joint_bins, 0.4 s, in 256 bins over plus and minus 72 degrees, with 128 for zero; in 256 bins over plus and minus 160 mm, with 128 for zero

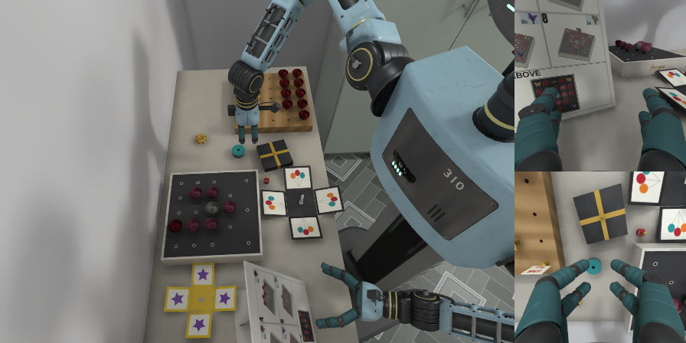R joints 22 112 -58 128 86 -50 -46, 279 -429 883, 1 0 -100, 34 94 0, 28, tips 19 -22 131, 19 22 131, -19 22 131, -19 -22 131. L joints -47 30 -30 117 -146 -14 -125, 275 63 815, 80 -54 -26, -56 -83 0, 112, tips 19 66 131, 19 -66 131, -19 -66 131, -19 66 131. Torso joints 729. Base. Camera 483 142 1642, -20 -49 -85, -92 39 -1

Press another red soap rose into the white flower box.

130 150 101 130 140 151 99 62 128 128 128 128 128 128 128 128 128 128 128 128 128 128 128 128 128 128 128 255 128 128 128 128 128 128 128 128 128 128 128 128 128 128 128 128
